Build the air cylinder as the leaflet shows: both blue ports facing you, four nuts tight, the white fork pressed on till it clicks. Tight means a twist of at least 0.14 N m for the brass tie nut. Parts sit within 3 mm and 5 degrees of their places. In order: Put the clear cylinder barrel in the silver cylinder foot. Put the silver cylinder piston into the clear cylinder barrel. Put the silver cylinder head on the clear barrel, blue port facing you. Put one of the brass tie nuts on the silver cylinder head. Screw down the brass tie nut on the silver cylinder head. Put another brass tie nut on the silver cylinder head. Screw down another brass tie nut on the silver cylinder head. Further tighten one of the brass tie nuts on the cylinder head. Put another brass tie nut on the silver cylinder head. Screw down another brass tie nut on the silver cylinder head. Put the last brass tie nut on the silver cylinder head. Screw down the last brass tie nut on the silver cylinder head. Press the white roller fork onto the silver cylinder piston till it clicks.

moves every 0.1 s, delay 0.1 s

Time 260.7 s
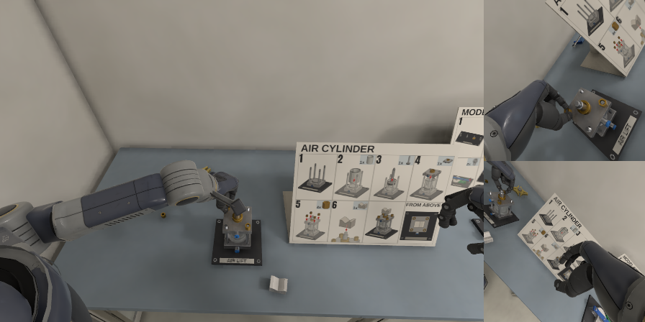C545 R593595300500600500475500597034t515522625i523571625m506571625r490541566l479539560e621591218 L489636342500600500450500413000t517464624i516443625m507455563r489458556l478458551e400595299 E515545

L500499499500504500500
L499499499500504500500
L499499499500504500500
L500499499500504500500t501465482i507533481r500499500
hold
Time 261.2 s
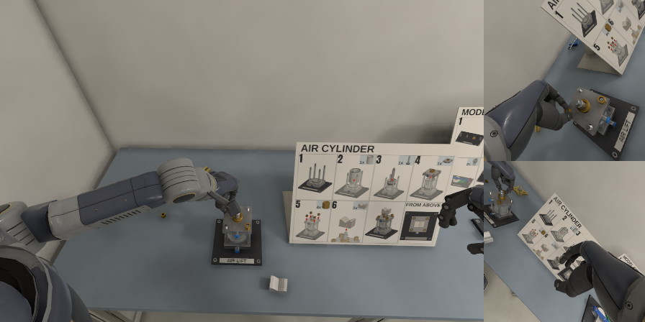C545 R593595300500600500475500597034t515522625i523571625m506571625r490541566l479539560e621591218 L489636342500600500444500417000t517464624i516443625m507455563r489458556l478458551e399594299 E515545

hold
hold
hold
hold
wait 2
L500499499500504500500
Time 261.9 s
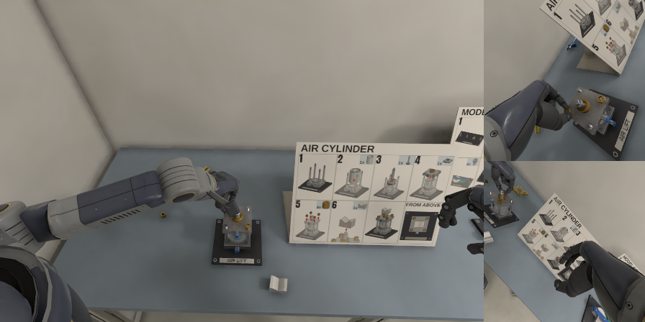C545 R593595301500600500475500597034t515522625i523571625m506571625r490541566l479539560e621591218 L489636342500600500443500418000t516464624i516443625m507455563r490457556l478458551e398593299 E515545

L500499499500507500500
L500498499500508500500
L500499499500508500500
L500499499500508499500e495491500
L499499499500508500500
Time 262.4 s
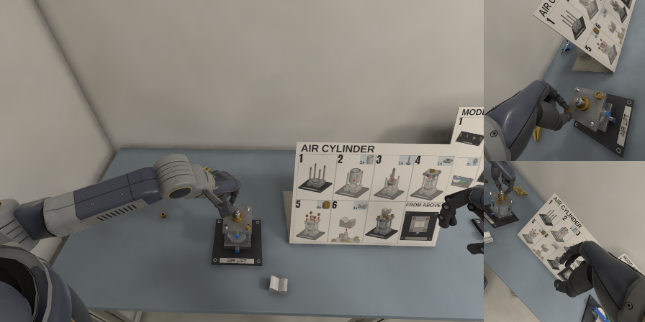C545 R593595300500600500475500597034t515522625i523571625m506571625r490541566l479539560e621591218 L489636342500600500433500426000t515464624i516443625m507455563r490457556l478458551e397591298 E515545

L500499499500508500500
L500499499500508500500
L500499499500505500500
hold
hold
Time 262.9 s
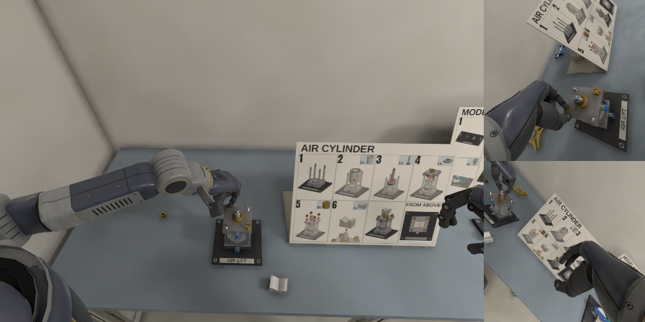C545 R593595300500600500475500597034t515522625i523571625m506571625r490541566l479539560e621591218 L489636342500600500425500434000t516464624i516443625m507455563r490457556l478458551e395588298 E515545

L500499499500504500500
L500499499500507500500
L499499499500508500500
L499499499500508500500
L500499499500508500500
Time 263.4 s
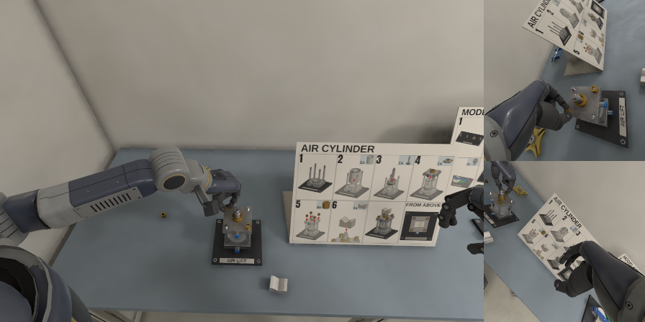C545 R593595300500600500475500597034t515522625i523571625m506571625r490541566l479539560e621591218 L489636342500600500419500442000t516464624i516443625m507455563r490457556l478458551e395586298 E515545

L500499499500508500500
L500499499500509500500
L500499499500508500500
hold
hold
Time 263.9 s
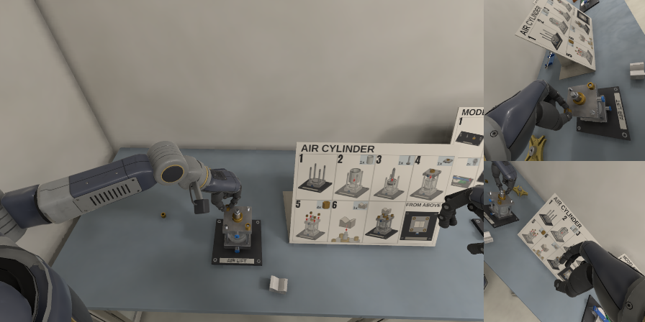C545 R593595300500600500475500597034t515522625i523571625m506571625r490541566l479539560e621591218 L489636342500600500411500454000t516464624i516443625m507455563r490457556l478458551e394585299 E515545

L499499499500501500500
hold
hold
L500499499500503500500e499496502
L500499499500507500500e500495503
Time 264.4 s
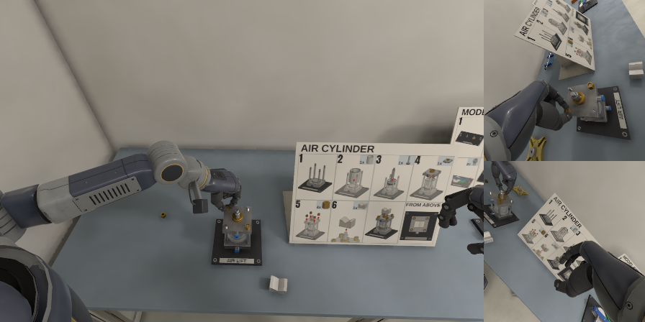C545 R593595300500600500475500597034t515522625i523571625m506571625r490541566l479539560e621591218 L489636342500600500411500455000t516464624i516443625m507455563r490457556l478458551e394585299 E515545

L500499499500508500500
L500499499500508500500
L500499499500508500500
L500499499500509500500
L500499499500509500500t501466483
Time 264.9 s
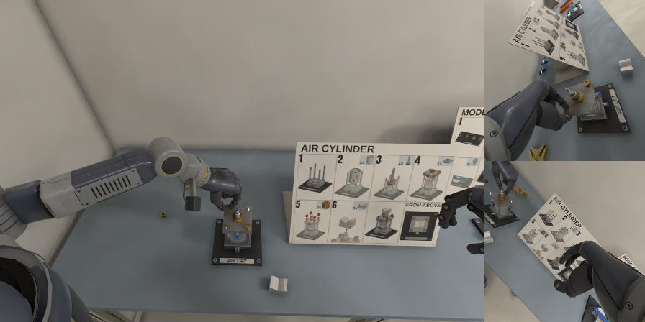C545 R593595300500600500475500597034t515522625i523571625m506571625r490541566l479539560e621591218 L489636342500600500405500469000t516464624i516443625m507455563r490457556l478458551e395584300 E515545

L500499499500507500500
L500499499500504500500
L499499499500502500500
hold
hold
